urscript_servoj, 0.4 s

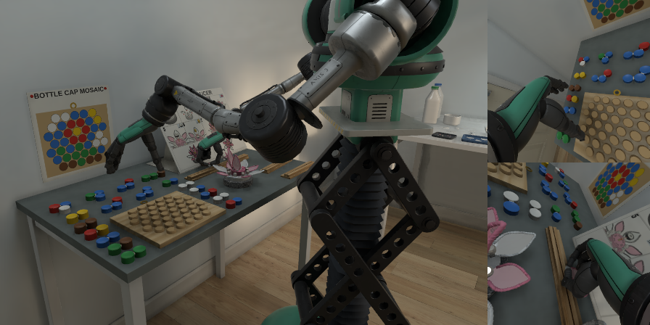R joints -7 61 -22 88 68 -23 -13, 410 -406 18, 4 1 -100, 96 27 4, 0, tips 17 35 106, 19 55 108, 7 44 64, -10 42 58, -22 41 52. L joints 45 15 -56 85 14 -76 53, 549 14 166, 0 0 -100, -100 0 0, 96, tips 15 12 123, 21 -106 124, 4 -106 125, -13 -107 122, -28 -104 102. Torso joints 356. Base. Camera 279 882 476, 0 -95 -32, -100 0 1
servoj([-0.1147, 1.0707, -0.3803, 1.5377, 1.1801, -0.4023, -0.2258]) # right
rq_move(255) # right
set_thumb([0.017, 0.035, 0.106]) # right
set_index([0.019, 0.055, 0.108]) # right
set_middle([0.007, 0.044, 0.064]) # right
set_ring([-0.010, 0.042, 0.058]) # right
set_little([-0.022, 0.041, 0.052]) # right
servoj([0.7793, 0.2646, -0.9770, 1.4868, 0.2423, -1.3323, 0.9237]) # left
rq_move(0) # left
set_thumb([0.015, 0.012, 0.123]) # left
set_index([0.021, -0.106, 0.124]) # left
set_middle([0.004, -0.106, 0.125]) # left
set_ring([-0.013, -0.107, 0.122]) # left
set_little([-0.028, -0.104, 0.102]) # left
set_torso([0.356])
set_base([0.000, 0.000, 0.0000])

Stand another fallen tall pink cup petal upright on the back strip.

servoj([-0.1570, 1.1121, -0.3455, 1.6001, 1.1470, -0.4121, -0.1549]) # right
rq_move(254) # right
set_thumb([0.018, 0.040, 0.104]) # right
set_index([0.020, 0.051, 0.106]) # right
set_ring([-0.011, 0.042, 0.058]) # right
set_little([-0.021, 0.041, 0.052]) # right
set_base([0.000, 0.000, -0.0002])
